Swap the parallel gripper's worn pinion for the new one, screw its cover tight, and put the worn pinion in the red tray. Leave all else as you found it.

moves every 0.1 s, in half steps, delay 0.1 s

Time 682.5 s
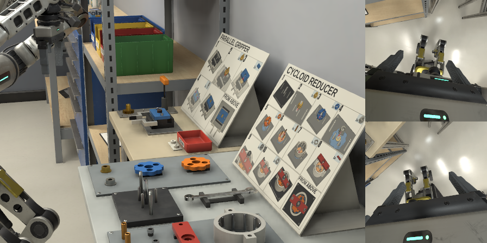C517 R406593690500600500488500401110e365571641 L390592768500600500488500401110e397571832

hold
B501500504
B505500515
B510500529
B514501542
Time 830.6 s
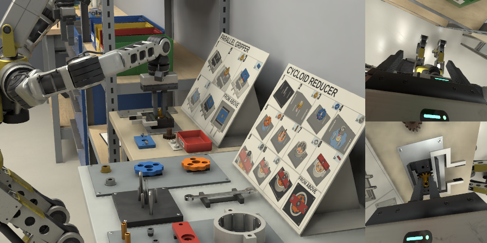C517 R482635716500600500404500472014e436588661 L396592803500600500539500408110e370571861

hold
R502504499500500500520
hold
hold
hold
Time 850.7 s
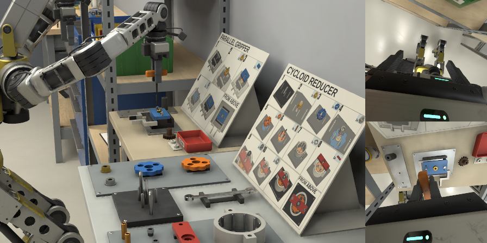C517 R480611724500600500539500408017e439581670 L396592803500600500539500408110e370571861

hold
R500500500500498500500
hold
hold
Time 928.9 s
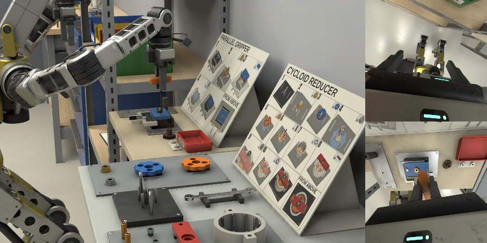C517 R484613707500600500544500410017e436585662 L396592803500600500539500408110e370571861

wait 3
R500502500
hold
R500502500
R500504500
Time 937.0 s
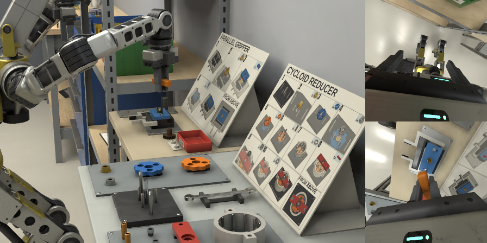C517 R485614707500600500567500574017e431577662 L396592803500600500539500408110e370571861

R500502500500522500500
hold
R500502500500504500500
hold
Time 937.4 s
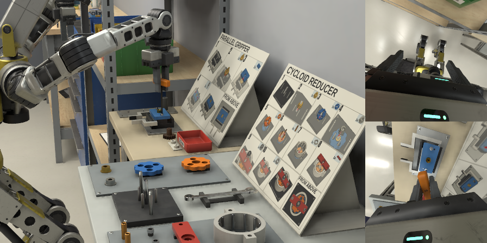C517 R485614707501600500576500565017e431577662 L396592803500600500539500408110e370571861

hold
R502502499501510502500
R502502499501520502500
R500502500500522500500
R502502499500522500500
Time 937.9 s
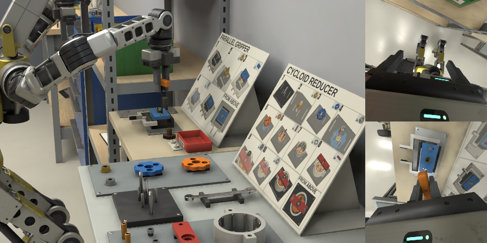C517 R485614707500600500581500558017e431576663 L396592803500600500539500408110e370571861

R502502499500514500500
hold
hold
R500502500500512500500
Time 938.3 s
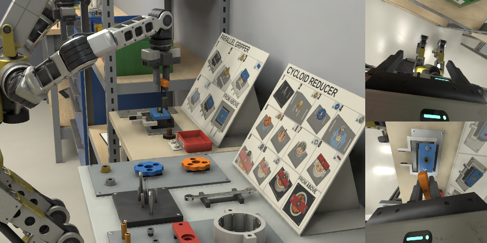C517 R485614707500600500586500552017e431576663 L396592803500600500539500408110e370571861

R500502500500520500500
R500502500500522500500
R501502502500522500500
R501502502500516500500
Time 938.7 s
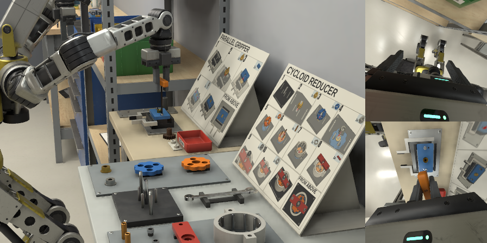C517 R485614707500600500592500540017e431576663 L396592803500600500539500408110e370571861

hold
hold
R499502498502510499500
R499502498502520499500e503510493
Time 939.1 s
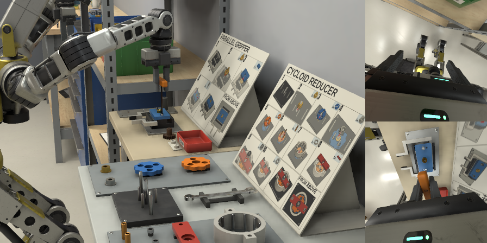C517 R485614708500600499594500535017e431576663 L396592803500600500539500408110e370571861

R502502499501524502500
R502502499501524502500
R500502500500516500500
hold
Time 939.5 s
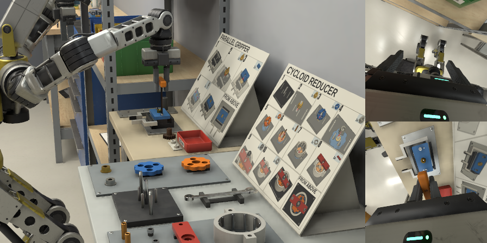C517 R485614707500600500598500522017e431577663 L396592803500600500539500408110e370571861

hold
R500502500500512500500
R500502500500522500500
R502502499501524502500
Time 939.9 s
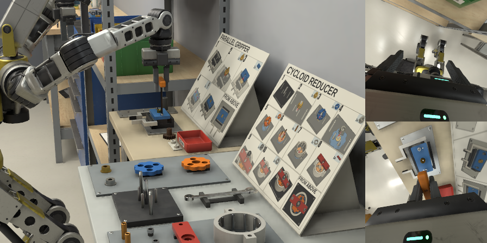C517 R485614708500600499599500515017e431576663 L396592803500600500539500408110e370571861

R500502497503524500500
R499502498502516499500
hold
hold
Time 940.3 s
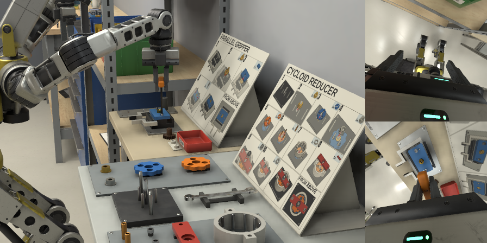C517 R485614707500600500600500503017e431576662 L396592803500600500539500408110e370571861

R500502497501510502500
R500502497501516502500
R499502498500518500500
R500502500500520500500
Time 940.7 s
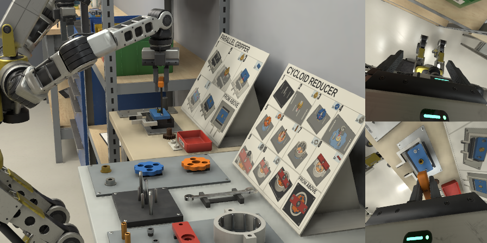C517 R485614707500600500600500498017e431576662 L396592803500600500539500408110e370571861

R499502498500520500500
R499502498500518500500
hold
hold
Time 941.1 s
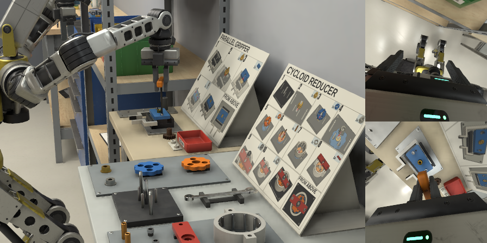C517 R485614708500600500599500486017e431576662 L396592803500600500539500408110e370571861

R500502497501510502500
R500502497501516502500
R499502498500520500500
R500502500500522500500
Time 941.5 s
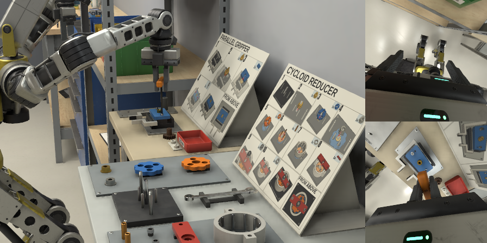C517 R485614707500600500598500480017e431576663 L396592803500600500539500408110e370571861

R500502500500520500500
R499502498500518500500
hold
hold
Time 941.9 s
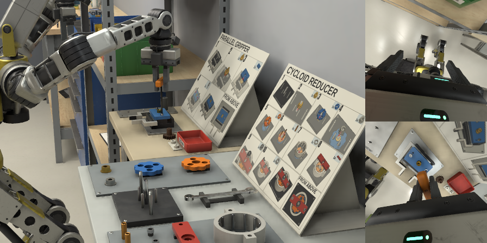C517 R485614708500600500595500469018e431576663 L396592803500600500539500408110e370571861

R499502498500500500500
R500502497500496500500
R500502497500492500500
R500502497500492500500
